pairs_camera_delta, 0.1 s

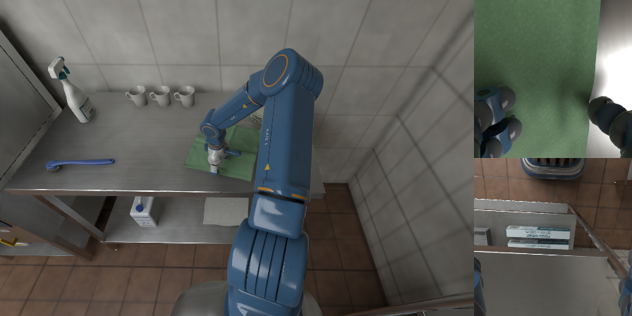R 399 384 376, 0 62 79, 2 -79 62, 115, tips 0 -72 116, 15 70 117, -15 70 117. L -70 18 880, 1 57 82, -24 80 -55, 56, tips 0 40 116, 15 -39 117, -15 -38 117. Camera 1634, 0 -62 -79

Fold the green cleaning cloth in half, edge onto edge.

R: position x=+0 y=+0 z=+0 | L: position x=+0 y=+4 z=-1 rotation rx=-0.6 ry=+0.3 rz=+0.5 thumb thumb_x=+0 thumb_y=+0 thumb_z=+0 index index_x=+0 index_y=+1 index_z=+0 middle middle_x=+0 middle_y=+0 middle_z=+0
